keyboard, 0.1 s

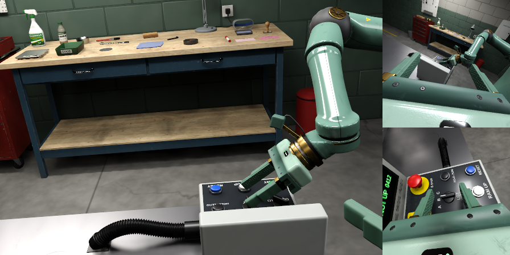R 84 456 675, -80 59 0, -1 -1 100, 57. L 193 235 328, -37 7 92, 92 -7 38, 110. Camera 1468, -3 41 91, 100 8 0

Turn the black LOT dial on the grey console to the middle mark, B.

R> d6 r15 z34
